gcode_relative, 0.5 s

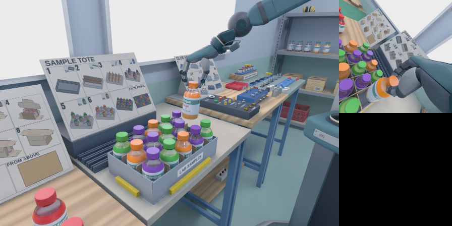R 486 -319 238, 8 -7 -99, 78 -62 10, 28, tips 15 23 125, 21 66 126, 4 66 125. Base. Camera 888 293 412, -42 -83 -37, -90 44 3

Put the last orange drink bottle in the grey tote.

G91 G1 X0.8 Y0.4 Z-31.2 A0.0 B0.0 C0.0 S13.4
